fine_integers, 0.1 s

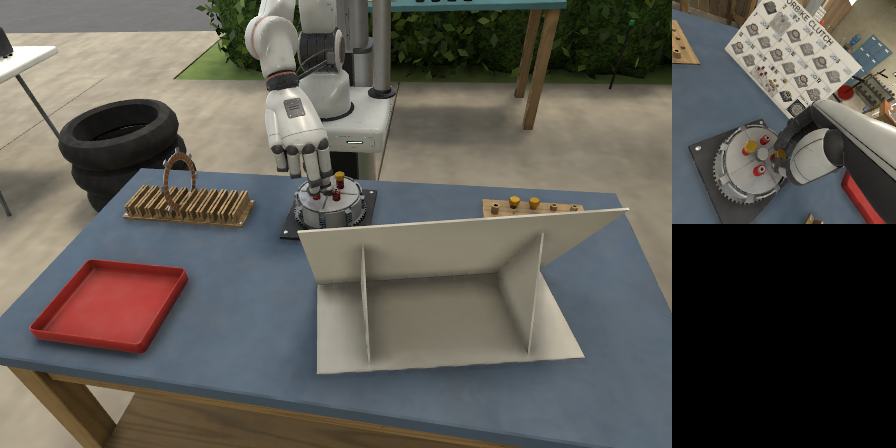R 548 84 104, -1 0 -100, 87 49 -1, 11, tips 22 51 176, 34 83 178, 9 82 177, -14 61 79, -31 59 72. Base. Camera 1304 316 636, -75 -19 -64, -19 98 -7
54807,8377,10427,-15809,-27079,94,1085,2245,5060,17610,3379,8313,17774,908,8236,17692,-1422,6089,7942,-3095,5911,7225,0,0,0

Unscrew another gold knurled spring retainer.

54969,8390,10378,-12613,-28632,42,0,2175,6258,17229,3305,7913,17579,892,7778,17503,-1476,6070,7927,-3034,5905,7239,-1,2,1
